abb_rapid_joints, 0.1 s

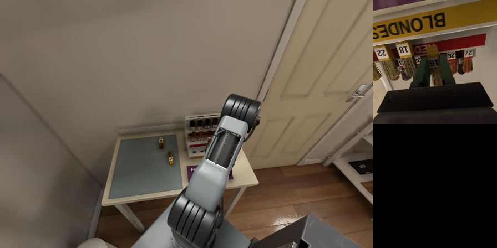R joints 79 49 136 141 74 -4, 245 -374 90, 72 -60 -34, 63 77 -1, 23. Torso joints 592. Base. Head -48 44. Camera -6 105 784, 48 -53 -70, -74 -67 0
MoveAbsJ [79.3,49.3,135.8,141.3,73.9,-4.3], vmax, fine, tool0;
g_MoveTo 22.7;
Set_torso [592.1];
Set_base [0.0,0.0,0.0];
Set_head [-47.9,44.3];

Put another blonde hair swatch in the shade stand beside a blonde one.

MoveAbsJ [79.3,51.2,134.1,141.9,74.3,-3.5], vmax, fine, tool0;
g_MoveTo 13.8;
Set_base [0.1,-0.1,0.0];
